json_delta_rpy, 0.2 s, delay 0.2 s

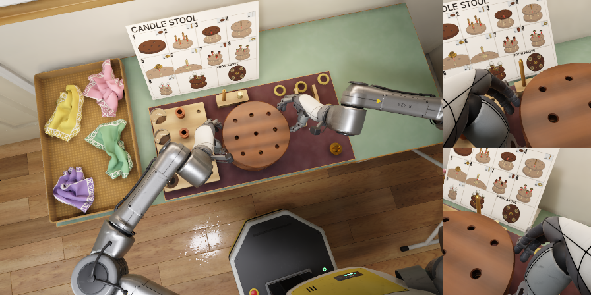R 619 -78 125, -6 42 -91, 100 4 -5, 63, tips 12 10 134, 25 92 135, 6 86 135, -11 44 70. L 617 154 125, -5 -42 -91, -100 2 5, 62, tips 12 -11 134, 24 -90 135, 7 -86 135, -11 -44 70. Base. Camera 423 217 1087, 17 -6 -98, -30 -95 0

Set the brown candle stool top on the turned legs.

{"right": {"position": {"x": 0.1, "y": 0.8, "z": -2.2}, "grip": 0.46}, "left": {"position": {"x": 0.0, "y": -0.1, "z": -2.3}, "grip": 0.45}}
